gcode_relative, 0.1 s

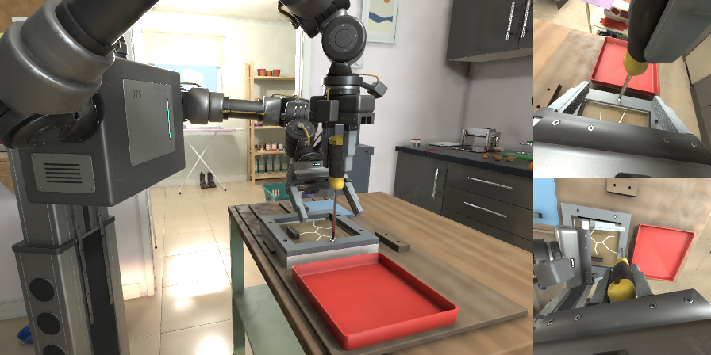R 535 -93 1110, 0 0 -100, 71 -70 0, 33. L 529 -77 1006, 33 -72 -61, -91 -41 0, 110. Base. Camera 474 -670 1216, -12 97 -23, 99 12 0

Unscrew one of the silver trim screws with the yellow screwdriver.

T1 G91 G1 X-0.6 Y0.1 Z0.3 A0.0 B0.0 C-12.5 S0.3
